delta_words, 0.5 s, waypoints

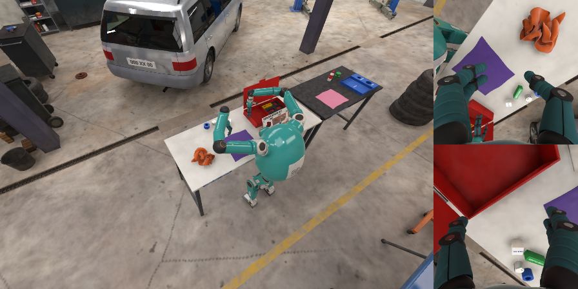R 315 1358 1485, 1 100 0, -3 0 -100, 126, tips 0 -76 145, 12 76 146, -12 75 146. L 45 1166 1029, 0 100 0, -96 0 27, 64, tips 0 41 145, 12 -40 147, -12 -40 147. Base. Camera 1495, -1 79 61, 100 1 0

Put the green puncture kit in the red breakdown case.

R right 0t500500501i500500500m500500500 L right 0 close 1t500500500i500500500m500500499 B516556483
